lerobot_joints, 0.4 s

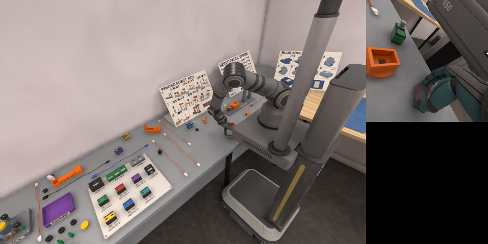R joints -61 53 -32 121 37 59 156, 245 99 12, 0 0 -100, -93 -37 0, 37, tips 13 14 105, 20 63 106, 6 63 105. Torso joints 586. Base. Camera -234 760 785, 65 -43 -62, -62 -78 -11
{"j1.pos": -60.8, "j2.pos": 53.5, "j3.pos": -32.4, "j4.pos": 120.5, "j5.pos": 37.2, "j6.pos": 58.5, "j7.pos": 156.1, "grip.pos": 45, "thumb_x.pos": 12.8, "thumb_y.pos": 13.7, "thumb_z.pos": 104.7, "index_x.pos": 20.3, "index_y.pos": 62.6, "index_z.pos": 105.5, "middle_x.pos": 5.6, "middle_y.pos": 63.2, "middle_z.pos": 105.3, "t1.pos": 586.5, "forward.pos": 0.0, "left.pos": 0.0, "turn_left.pos": 0.0}

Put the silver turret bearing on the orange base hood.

{"j1.pos": -61.6, "j2.pos": 51.5, "j3.pos": -33.6, "j4.pos": 121.5, "j5.pos": 36.2, "j6.pos": 59.5, "j7.pos": 156.6, "grip.pos": 26, "thumb_x.pos": 13.9, "thumb_y.pos": 29.5, "thumb_z.pos": 101.7, "index_x.pos": 19.3, "index_y.pos": 53.5, "index_z.pos": 103.4, "middle_x.pos": 4.7, "middle_y.pos": 56.1, "middle_z.pos": 103.2, "t1.pos": 586.5, "forward.pos": -0.1, "left.pos": -0.2, "turn_left.pos": 0.0}
